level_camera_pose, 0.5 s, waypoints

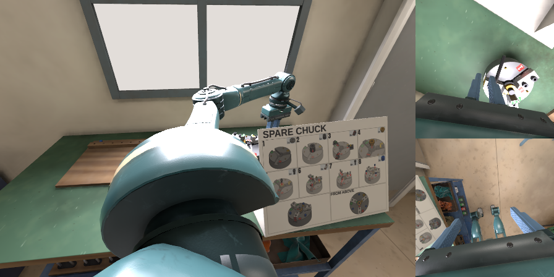R 451 156 -81, 0 100 0, 18 0 -98, 110. L 268 368 595, 1 100 0, -91 1 -41, 17. Base. Head 80 34. Camera 489, 0 56 83, 100 0 0
R613539230500600500518500402110 L567592399501600500409501459017 B500500500 E500500

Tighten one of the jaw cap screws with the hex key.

L560588403501600500409501459017
